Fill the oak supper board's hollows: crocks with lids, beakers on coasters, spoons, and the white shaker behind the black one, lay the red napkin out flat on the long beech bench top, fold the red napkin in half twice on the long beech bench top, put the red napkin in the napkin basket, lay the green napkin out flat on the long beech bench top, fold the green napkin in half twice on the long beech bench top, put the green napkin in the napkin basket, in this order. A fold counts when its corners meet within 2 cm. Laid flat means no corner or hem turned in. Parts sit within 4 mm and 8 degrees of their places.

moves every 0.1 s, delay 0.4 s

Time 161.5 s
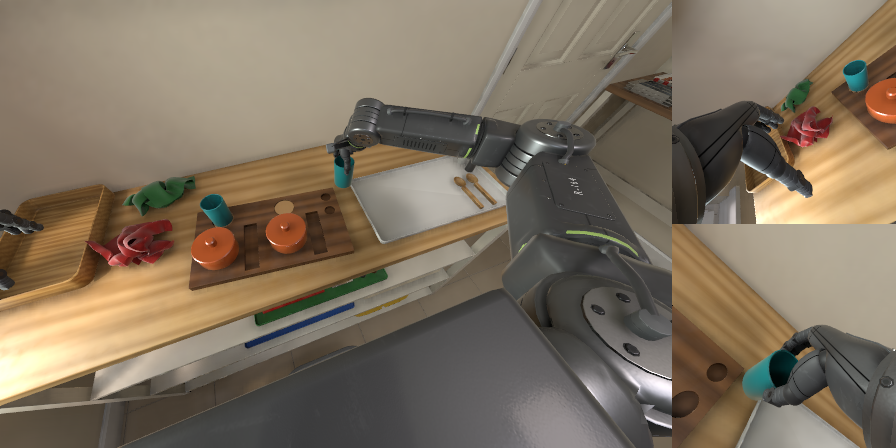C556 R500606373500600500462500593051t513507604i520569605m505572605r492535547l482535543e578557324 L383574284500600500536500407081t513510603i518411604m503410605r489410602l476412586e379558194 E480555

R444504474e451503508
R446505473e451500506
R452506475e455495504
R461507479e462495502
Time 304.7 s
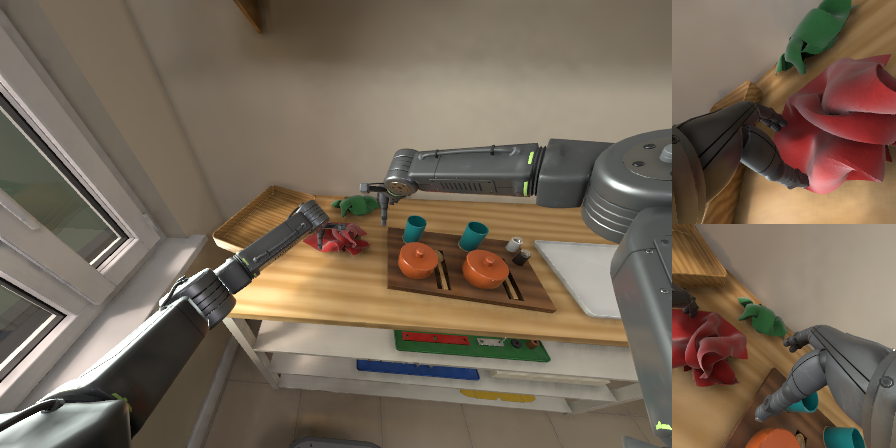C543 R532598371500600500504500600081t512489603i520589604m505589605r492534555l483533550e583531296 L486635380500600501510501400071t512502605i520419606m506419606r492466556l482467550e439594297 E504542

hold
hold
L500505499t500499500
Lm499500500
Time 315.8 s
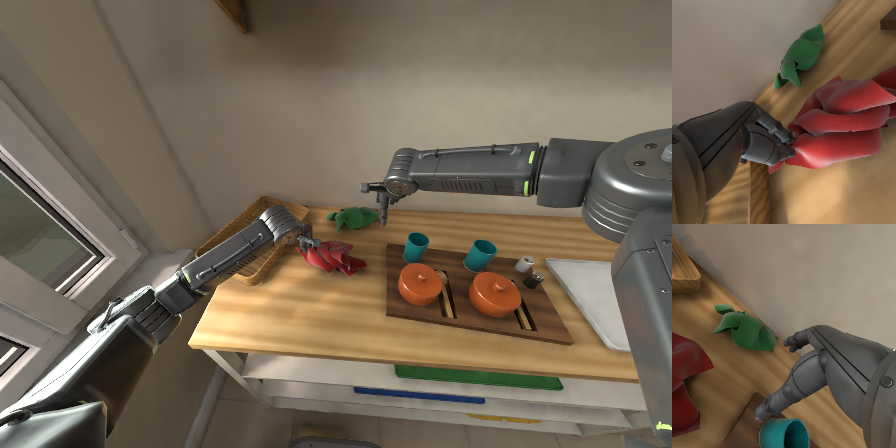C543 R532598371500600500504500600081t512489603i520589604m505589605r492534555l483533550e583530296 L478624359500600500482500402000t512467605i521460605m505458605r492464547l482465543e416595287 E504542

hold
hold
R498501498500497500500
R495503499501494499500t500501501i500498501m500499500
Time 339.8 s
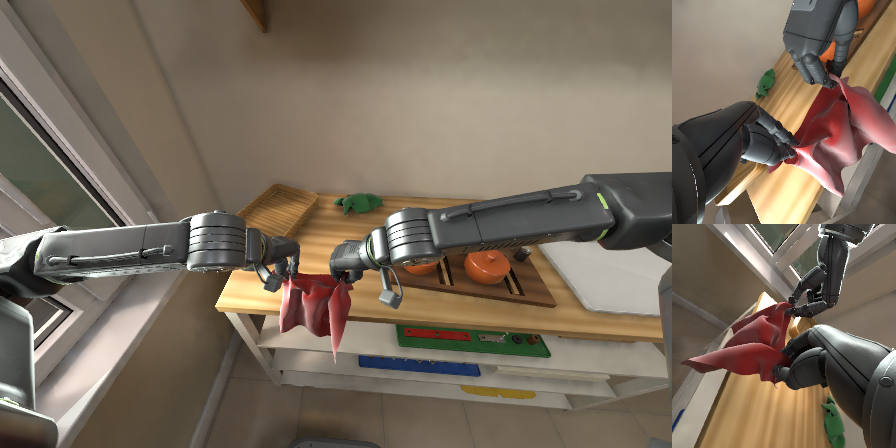C543 R507599315506598517406500535000t517538602i521549606m505541602r491536547l482535543e597533290 L477597317500600500454500411000t512467605i521460605m505458605r492464547l482465543e391556281 E504542

hold
hold
hold
hold
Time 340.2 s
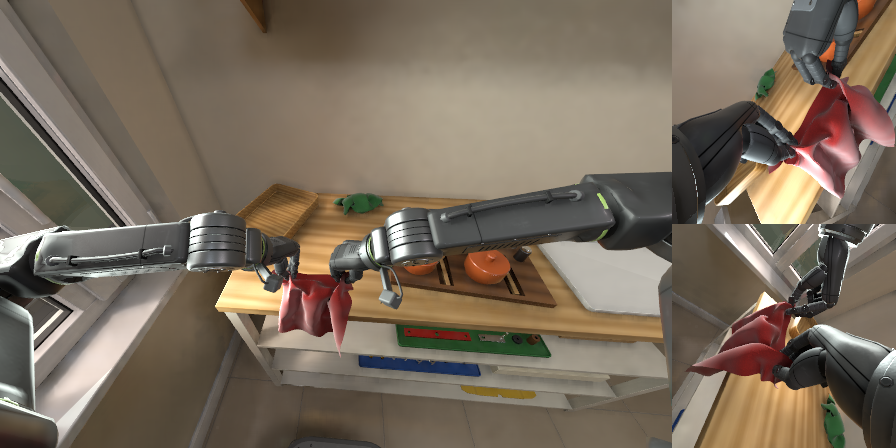C543 R507599315506598517406500535000t517538602i521549606m505541602r491536547l482535543e597533290 L477597317500600500454500411000t512467605i521460605m505458605r492464547l482465543e391556282 E504542

hold
hold
hold
hold
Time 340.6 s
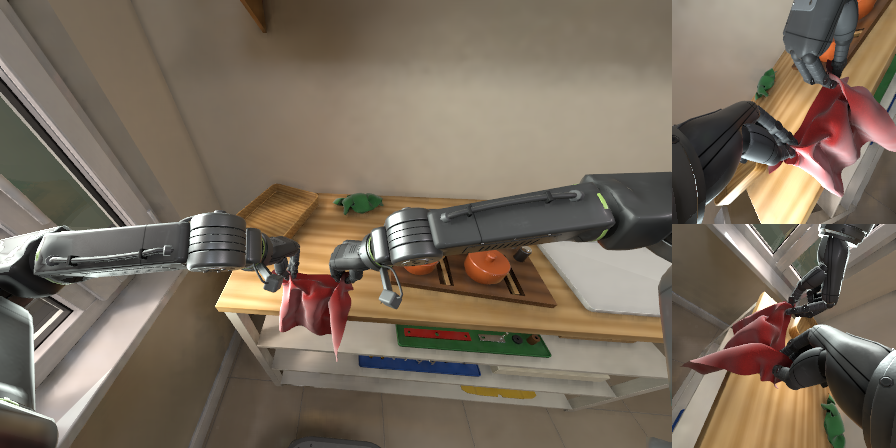C543 R507599315506598517406500535000t517538602i521549606m505541602r491536547l482535543e597533290 L477597317500600500454500411000t512467605i521460605m505458605r492464547l482465543e391556282 E504542

hold
hold
hold
hold
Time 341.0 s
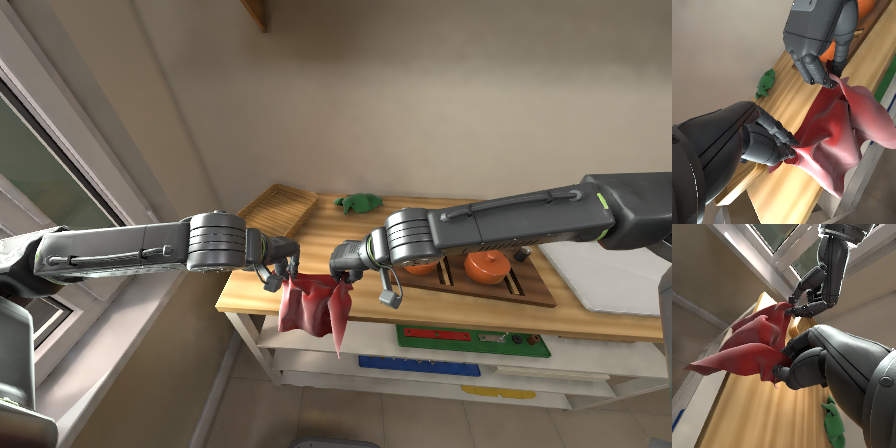C543 R507599315506598517406500535000t517538602i521549606m505541602r491536547l482535543e597533290 L477597317500600500454500411000t512467605i521460605m505458605r492464547l482465543e391556281 E504542

hold
hold
hold
hold
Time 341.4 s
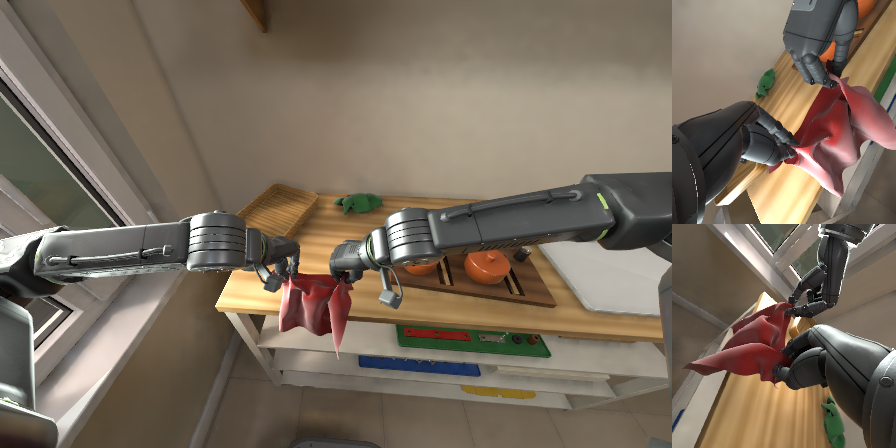C543 R507599315506598517406500535000t517538602i521549606m505541602r491536547l482535543e597533290 L477597317500600500454500411000t512467605i521460605m505458605r492464547l482465543e391556282 E504542

hold
hold
hold
hold
R500504499 L500504499500501500500
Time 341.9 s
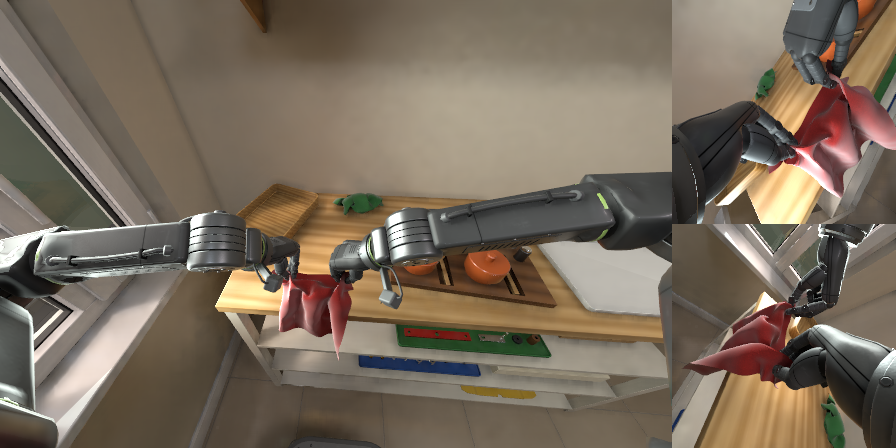C543 R507599315506598517406500535000t517538602i521549606m505541602r491536547l482535543e597533290 L477597317500600500454500411000t512467605i521460605m505458605r492464547l482465543e391556282 E504542

R500509499500499500500 L500509499
R500518500501498500500 L500518500500503500500
R500525501 L500525500500504500500
R500531501502498500500 L499530500500505500500
R500534501502497500500 L499534500500505500500
R500535502 L499535500501505500500
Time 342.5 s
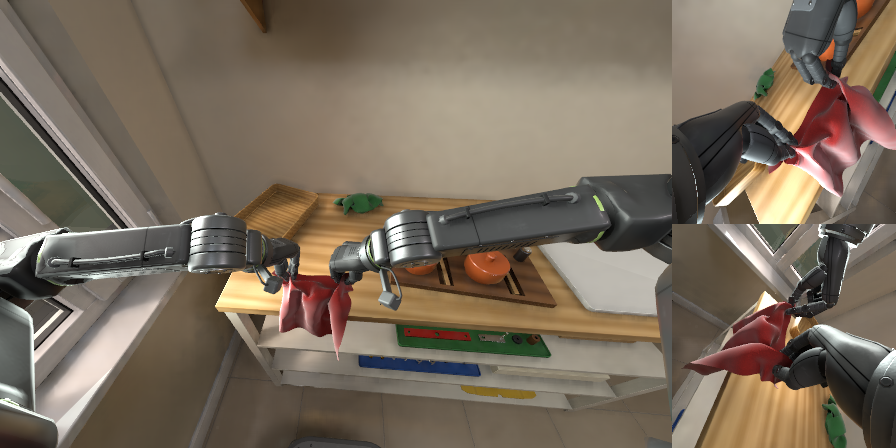C543 R507601315506598517406500534000t517538602i521549606m505541602r491536547l482535543e597534291 L477600317500600500453500412000t512467605i521460605m505458605r492464547l482465543e391558281 E504542

R501535504501497499500 L500535501501506500500
R501534509502497499500e494519507 L500534505501506500500
R502532514502497499500e494516506 L501533510500506500500
R502527520502497500500t498509497i498490497m500499500 L501529517500505500500
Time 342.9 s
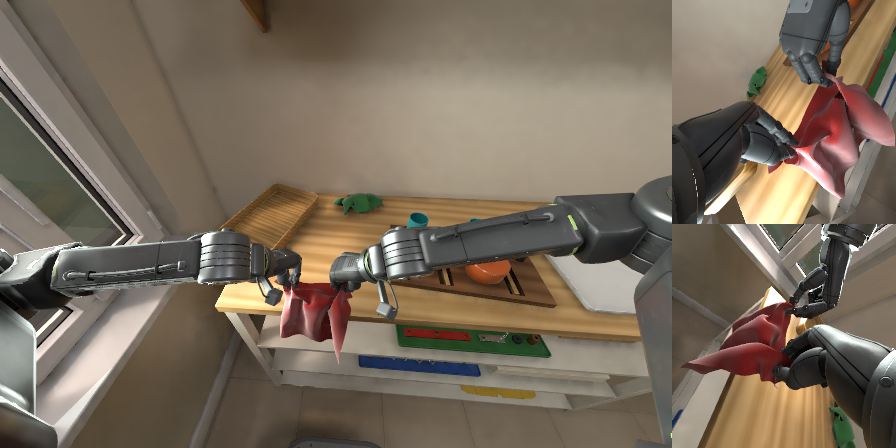C543 R507611316506598519405500532000t517538602i521549606m505541602r491536547l482535543e596542293 L476610317500600499448500415000t512467605i521460605m505458605r492464547l482465543e390562280 E504542

R503523525502497500500t498511495i498489496m500498499 L502525523500505500500
R504518529502498500500t499514493i497487495m499497498 L501519528501504500500e509503510
R503515532502498500500t499517491i496486494m499495497 L501515531501504500500
R503512533502498499500t499519490i496485494m499494497 L501511533501504500500
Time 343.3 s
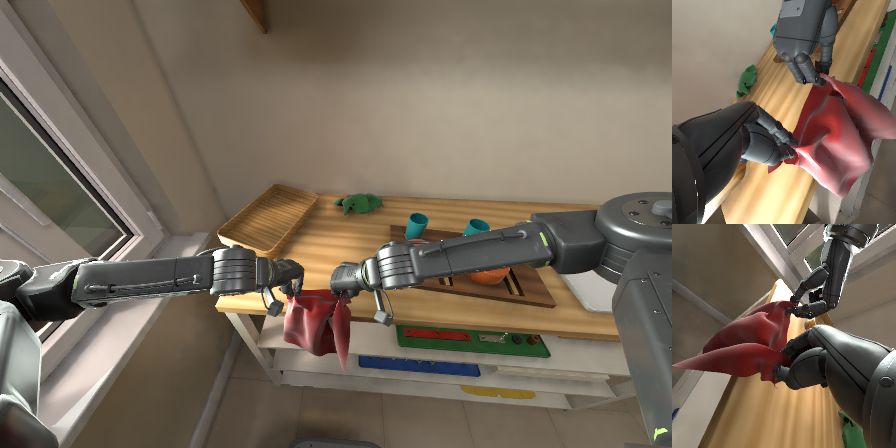C543 R507622321506598520404500528000t517538602i521549606m505541602r491536547l482535543e594548295 L476621320500600500443500418000t512467605i521460605m505458605r492464547l482465543e391567280 E504542

R502509534t500522488i497483493m500493496 L501508535501504500500
R502507535502499499500 L501507535
R502505536502499500500 L502506535500502500500
R503504536e485502507 L503504535500502500500
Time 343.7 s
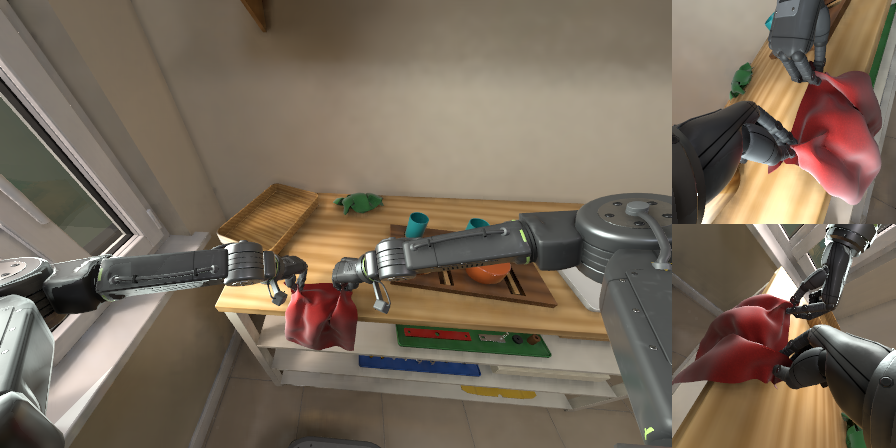C543 R507627330506597522403500526000t516539602i519549606m504541602r491536547l482535543e590548296 L476626330500600500439500421000t512467605i521460605m505458605r492464547l482465543e394567283 E504542

R503501536502499500500m500494497e490510505 L503502535501502500500
R503500535e493518504 L504501535501502500500
R503501534502499500500 L504501535501502500500
R503501535t499522488 L503500535501502500500
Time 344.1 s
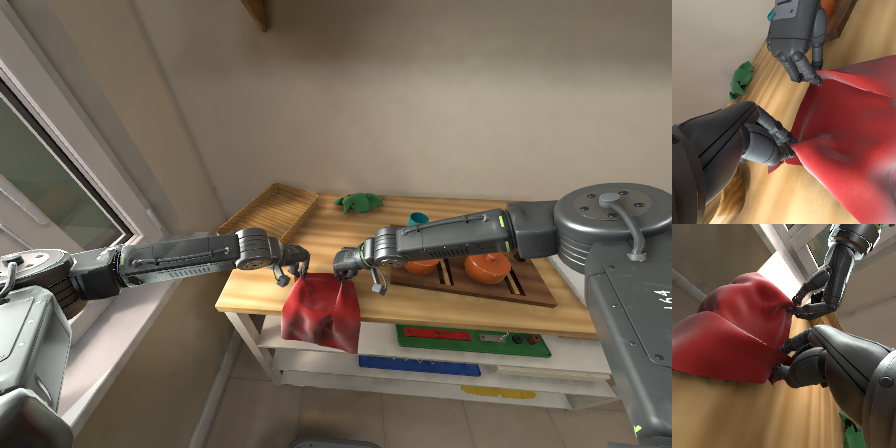C543 R508629341506597523403500524000t517540602i525548606m504540602r491536547l482535543e585547299 L477628341500600499437499423000t512467605i521460605m505458605r492464547l482465543e398568287 E504542

R503501536m500494496 L503500535501502500500
R503500536502499500500 L503500534501502500500
R502500535 L504501534501502500500
R502500535m500493496 L504501534501502500500
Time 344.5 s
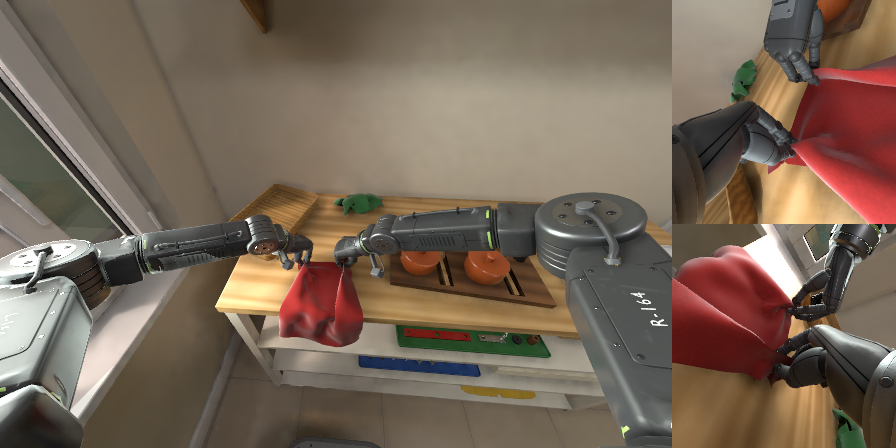C543 R508630353506597524403500524000t517540602i525548606m504539602r491536547l482535543e582553300 L477630352500600499435499424000t512467605i521460605m505458605r492464547l482465543e403568292 E504542

R502501534 L503501535501502500500
R502501534502500500500 L502501535500502500500
R502501532502499500500 L502501533
R503500526 L502500527
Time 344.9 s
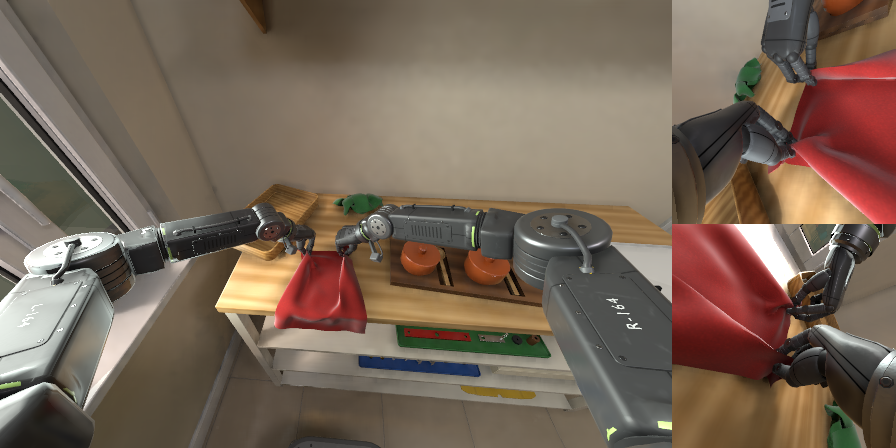C543 R509631364506597525403500523000t517540602i525548606m504539602r491536547l482535543e578560301 L478630363500600500433500426000t512467605i521460605m505458605r492464547l482465543e410568296 E504542

R503500519 L502501520501501500500
R502500511
hold
L501499501
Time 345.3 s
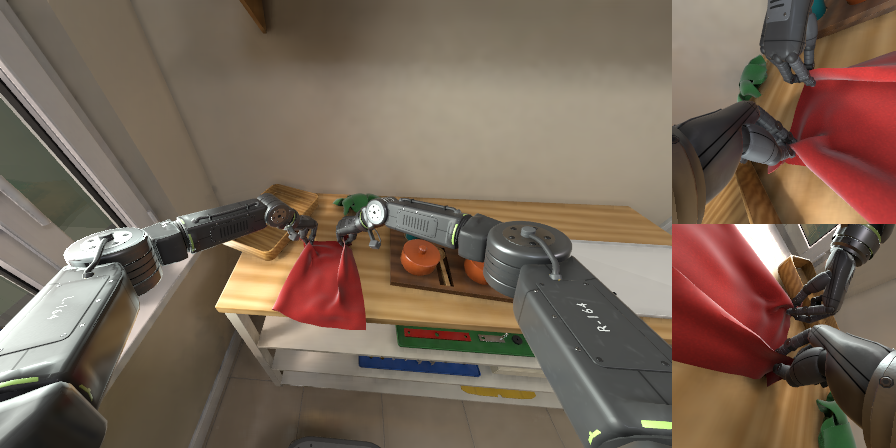C543 R509631375506596526402500522000t517540602i525548606m503539602r491536547l482535543e570567302 L478631374500600499431499427000t512467605i521460605m505458605r492464547l482465543e418570300 E504542

Rt499514493i492487495m501497499
Rt498507497i493491497m502501501
Ri494490497
Rt498507497
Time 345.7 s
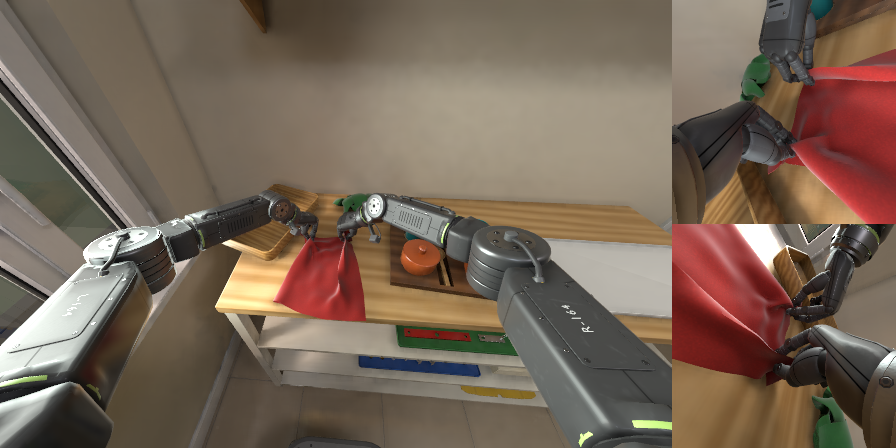C543 R509631378506596527402500522000t517541602i525548606m503539602r491536547l482535543e567568302 L479631377500600500431500428000t512467605i521460605m505458605r492464547l482465543e421571301 E504542

hold
Ri497488496
R501499499 L500499499
R503500501500498502500 L501500501
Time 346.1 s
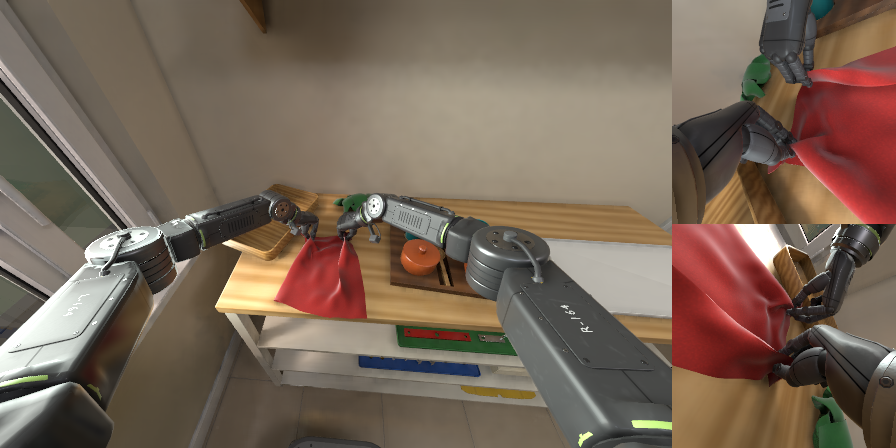C543 R509631378506596527402500522000t517540603i522550607m505540603r491536547l482535543e567568302 L479631377500600500431500428000t512467605i521460605m505458605r492464547l482465543e421571301 E504542

R504501503500496504500 L502501503500501500500
R506502506500494506500t497508497 L504502505500502500500
R508503508500494506500 L505503506
R508506507500495505500t497509496i496487495m500499499 L505505506
R506507505501496504500t498512494i496485495m499497498 L504506505
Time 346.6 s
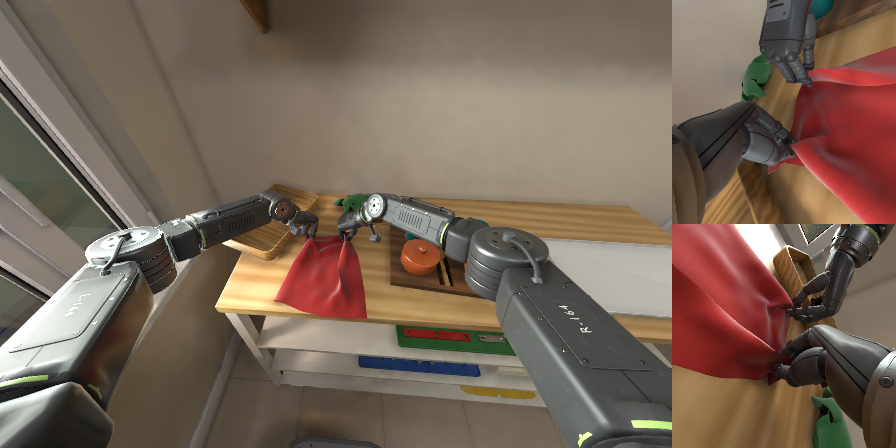C543 R510632379504596527402499520000t517540603i522550607m505540603r491536547l482535543e566570302 L479631378500600500431500428000t512467605i521460605m505458605r492464547l482465543e422571301 E504542

R504507503t498515493i495484494m499496498 L503506503
R503505501t497508497i496487496m500499500 L502504501
hold
R501501497500500500500
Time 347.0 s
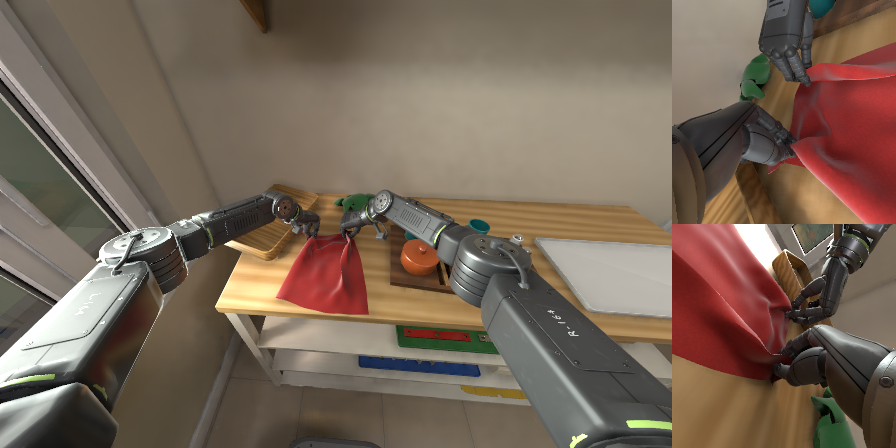C543 R511633382497596527401493514000t517540603i522550607m505540603r491536547l482535543e560574302 L480633380500600500430500429000t512467605i521460605m505458605r492464547l482465543e425572302 E504542

R501500497m500499499
Rt498512494i497485494m500497498
Rt498515493i497484494m500496498
Rt499517491i496482493m500495497
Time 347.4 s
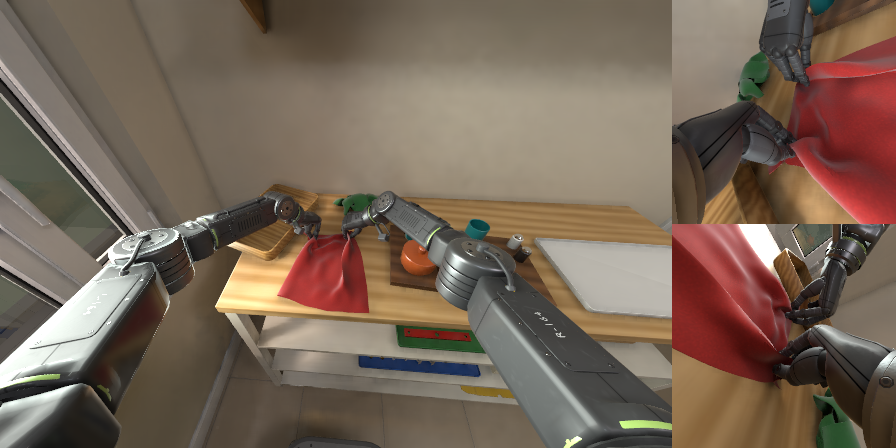C543 R512635383495596527401492513000t517540603i521550607m505539603r491536547l482535543e557575302 L481634381500600500430500429000t512467605i521460605m505458605r492464547l482465543e427573303 E504542

Rt499520489i495481492m499494496
Rt499522488i494480492m499492495
Rt499523486i494479491
Ri492480492
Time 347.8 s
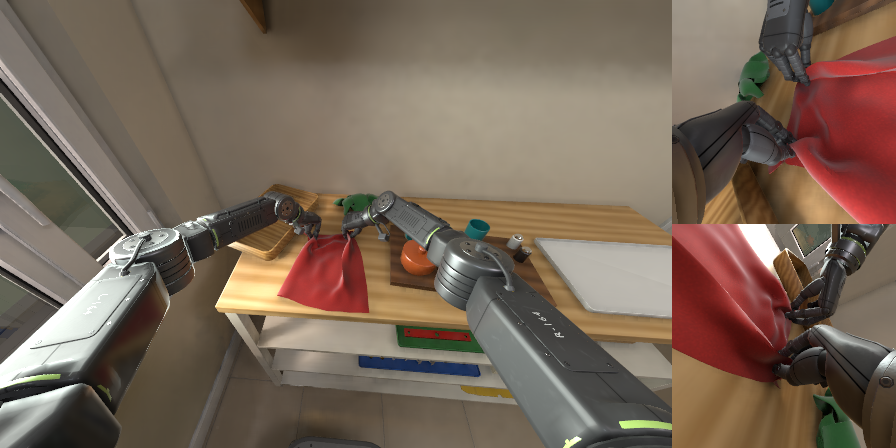C543 R512635383495596527401491513000t517540603i522550607m505539603r491536547l482535543e556575302 L481634381500600500430500429000t512467605i521460605m505458605r492464547l482465543e427573303 E504542

hold
Ri495479491
hold
Rt499523487i492481492
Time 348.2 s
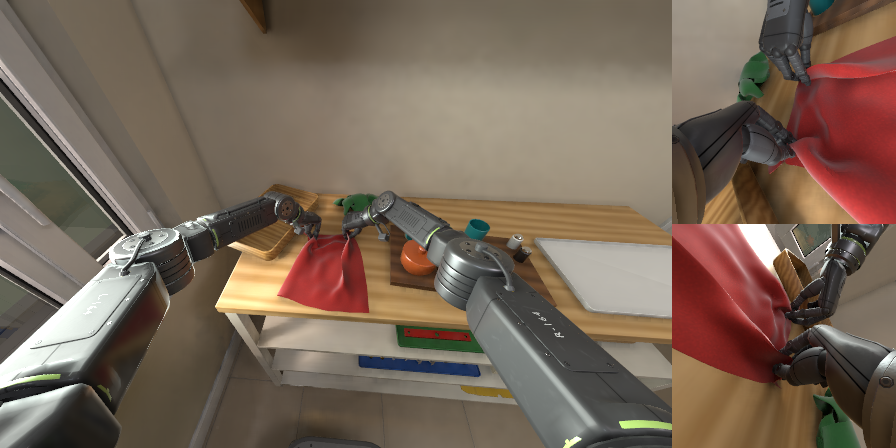C543 R512635383495596527401491513000t517540603i521550607m504538602r491536547l482535543e556575302 L480634381500600500430500429000t512467605i521460605m505458605r492464547l482465543e427573303 E504542

Rt498517491i494485493m500498498r500500501l500500501
R501501497t496502498i495494497m500506501r500499503l501498502
Rt495490501i494502499m501512503r501498507l501498505
Rt495487502i497501499m501513504r500499505l501499506
Rt494486503i498501499m501514505l500500504
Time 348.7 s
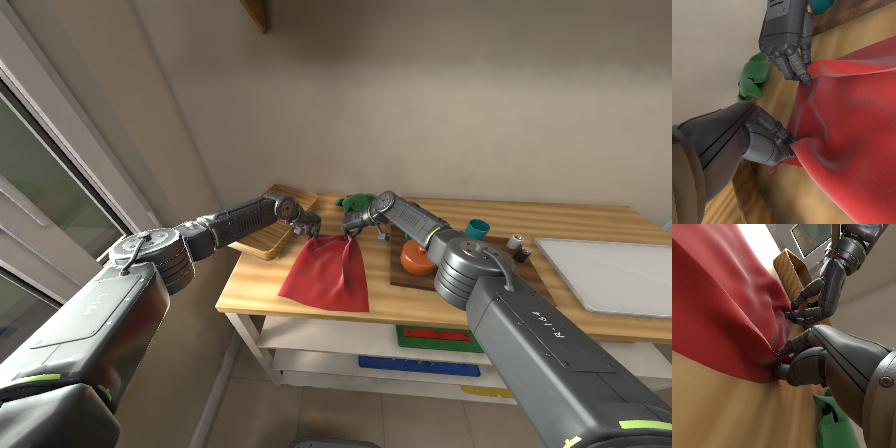C543 R512634383495596527401491513000t518540603i526548606m505538602r491536547l482535543e556575302 L480634381500600500430500429000t512467605i521460605m505458605r492464547l482465543e427573303 E504542

Rt496490501i499501499m500510502r500500502l500500502
Rt499497500m500506501l500500501
Rt500497500i499502499m500504500r500500502
R501499497t501493500i500506500m500503499r500500501
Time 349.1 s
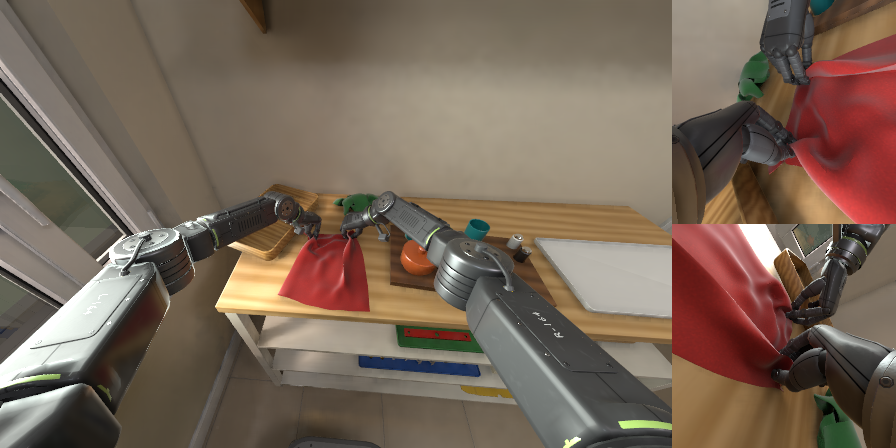C543 R512635383495596527401492513009t513529604i520550605m505550605r491534553l482533549e556575301 L480634381500600500430500429000t512467605i521460605m505458605r492464547l482465543e427573303 E504542

R502499497t501494500i501504500m500500499
R505499496t501489500i501508501m500504500
R508499495t501492500i500504501m500502500
R511499495t501487500i500508500m500507500
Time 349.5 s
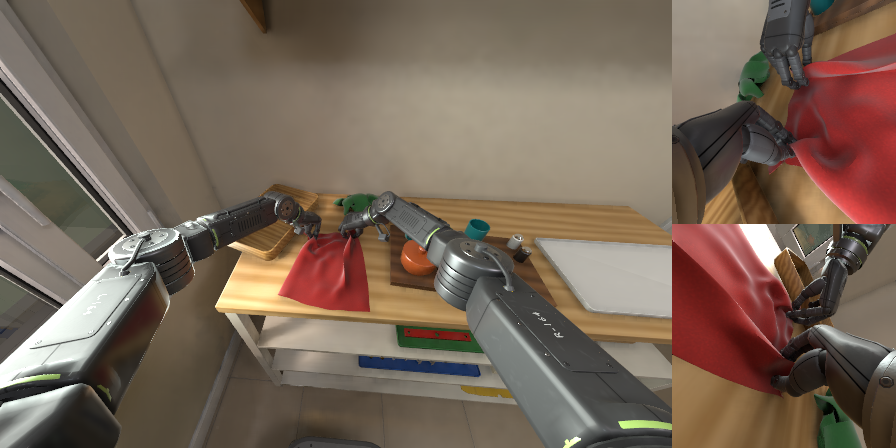C543 R512635383495596527401492513018t512525604i519553604m505557606r492534555l482533550e556575301 L480634381500600500430500429000t512467605i521460605m505458605r492464547l482465543e427573303 E504542

R513499495t501492500i500502500m500502500
R515499495t502488500i500507500m500507500
R515499494t502493500i500503500m500503500
R516499494t502489500i500508500m500508500
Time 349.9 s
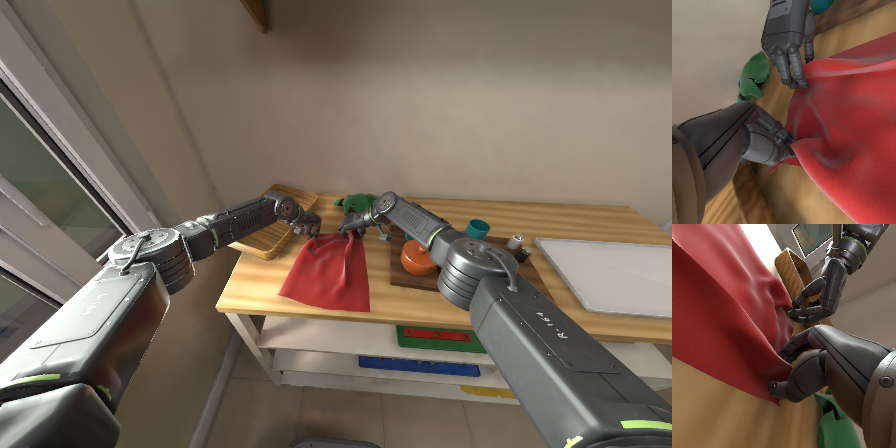C543 R514635383496596527401492513032t512515604i520560605m505560605r492534555l482533550e559575301 L480634381500600500430500429000t512467605i521460605m505458605r492464547l482465543e427573303 E504542

R516499494t502486499i500510500m500510500
R514499495t501487499
R512499495
R509499496t500497500
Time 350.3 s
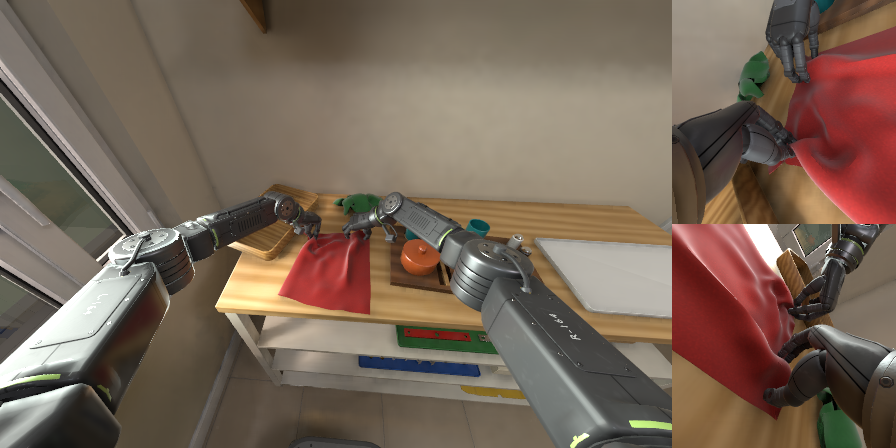C543 R518635382496596527401492513048t513506604i520567605m505567605r492534555l482533550e565575301 L480634381500600500430500429000t512467605i521460605m505458605r492464547l482465543e427573303 E504542

R507499496t500501500
R505499497t500503500
R503499497t500504500
Rt500504501
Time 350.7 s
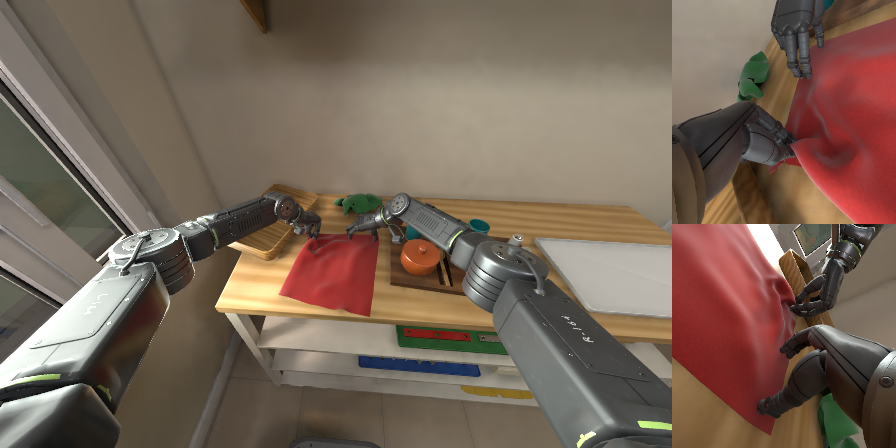C543 R522635381496596527401492513068t513494603i520575605m505575605r492534555l482533550e569575300 L480634381500600500430500429000t512467605i521460605m505458605r492464547l482465543e427573303 E504542

Rt500504501
Rt500504501
Rt500504500
Rt500504500
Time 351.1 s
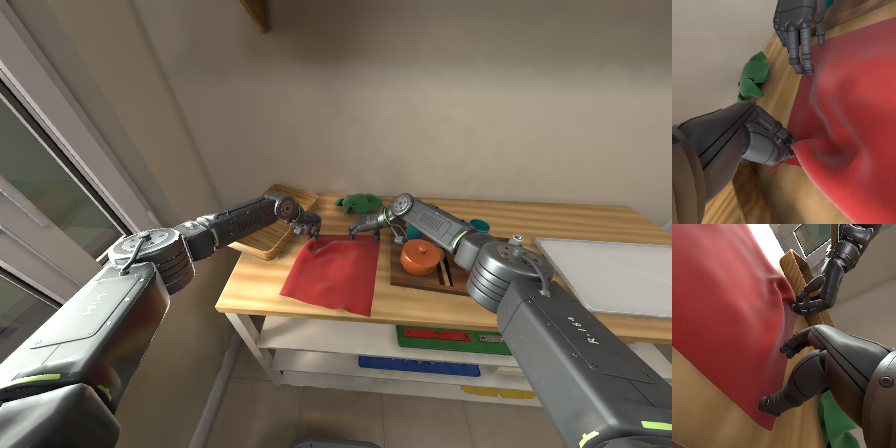C543 R523635381496596527401492513064t513498604i520575605m505575605r492534555l482533550e570575300 L480634381500600500430500429000t512467605i521460605m505458605r492464547l482465543e426573303 E504542

Rt500504500
hold
L501498498501501500500
L501495498501503500500
L502490498503506500500
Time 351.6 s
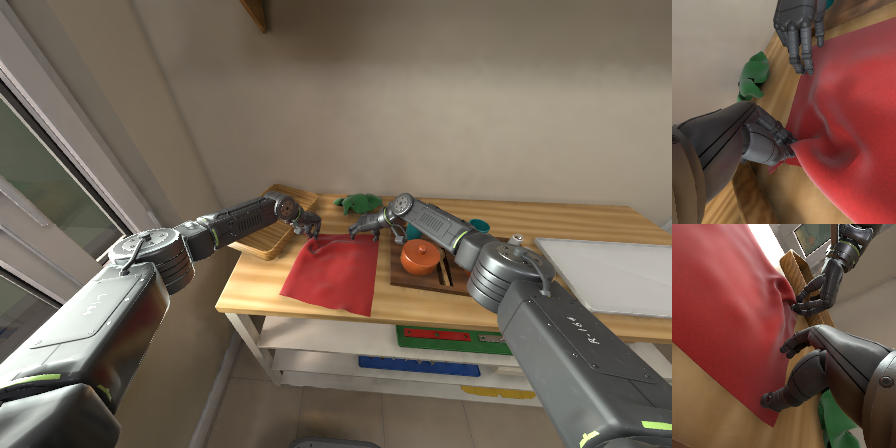C543 R523635381496596527401492513060t512503604i520575605m505575605r492534555l482533550e570575300 L480634381500600500430500429000t512467605i521460605m505458605r492464547l482465543e426573303 E504542

Rt501501501 L502483498505510500500
L503476498507515500500e496492501
L504472499508518501500
L504470499508519501500
L505470500508519501500
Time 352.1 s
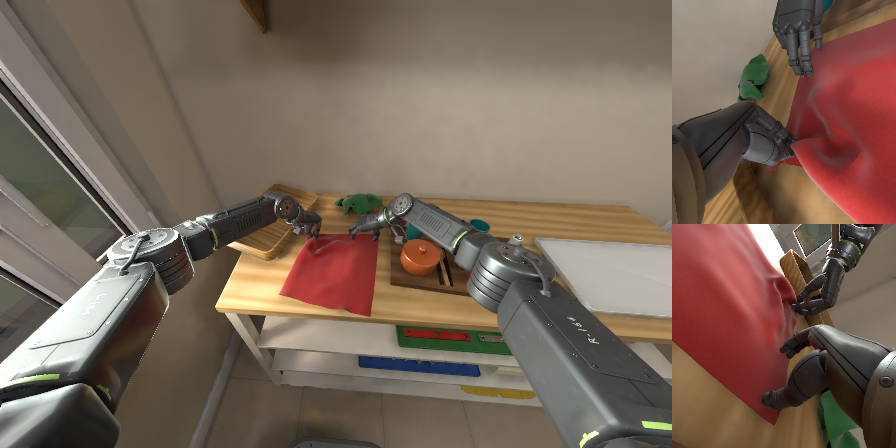C543 R523635381496596527401492513059t512504604i520575605m505575605r492534555l482533550e570575300 L481633381500600502427501432000t512467605i521460605m505458605r492464547l482465543e426573303 E504542

L505471500508518501500
L504476499507516501500
L503481499505512501500
Rt502500500
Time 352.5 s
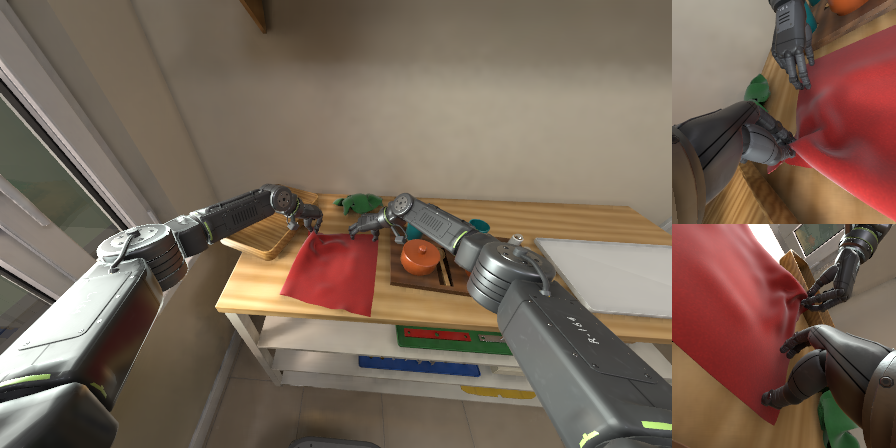C543 R523635381496596527401492513059t512504605i520575605m505575605r492534555l482533550e570575300 L482624381500599510416505446000t512467605i521460605m505458605r492464547l482465543e424570303 E504542

Rt502500499 L501493499
hold
Rt501499499 L500498499
hold
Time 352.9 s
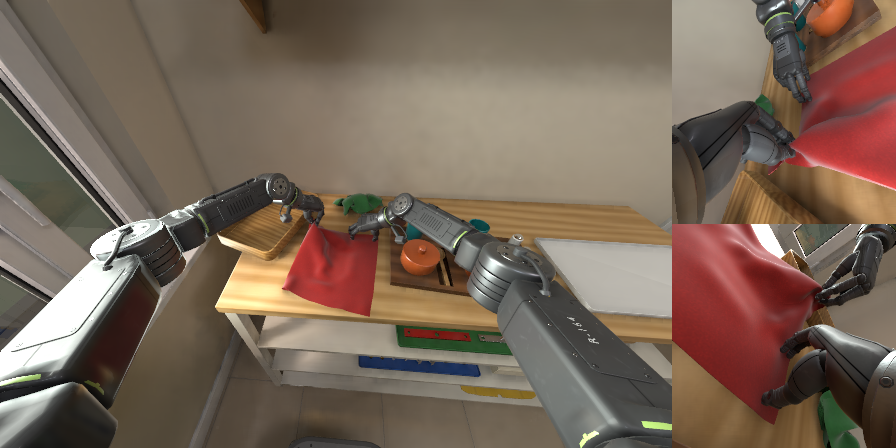C543 R523635381496596527401492513059t512504605i520576605m505575605r492534555l482533550e570575300 L483617382501599517408507461000t512467605i521460605m505458605r492464547l482465543e424568303 E504542

hold
Rt501498500
Rt501498501
L500500499
R501499498t500498501 L500502499
